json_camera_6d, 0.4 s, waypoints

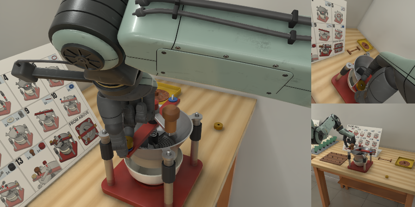R -53 63 485, 3 87 49, 15 -49 86, 18, tips 19 30 148, 20 83 150, 8 53 79, -14 51 71. Base. Camera 482, -2 -87 -50
{"arm": {"position": [-0.053, 0.063, 0.485], "rotation": [-0.988, -0.054, 0.146, 0.153, -0.490, 0.858], "gripper": 0.018, "thumb": [0.019, 0.030, 0.148], "index": [0.020, 0.083, 0.150], "middle": [0.008, 0.053, 0.079], "ring": [-0.014, 0.051, 0.071]}, "base": [0.000, 0.000, 0.000]}

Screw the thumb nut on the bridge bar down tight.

{"arm": {"position": [-0.053, 0.062, 0.485], "rotation": [-0.897, 0.231, -0.377, -0.442, -0.441, 0.781], "gripper": 0.018, "thumb": [0.019, 0.029, 0.148], "index": [0.020, 0.082, 0.150], "middle": [0.008, 0.051, 0.088], "ring": [-0.014, 0.048, 0.080]}, "base": [0.000, 0.000, 0.000]}
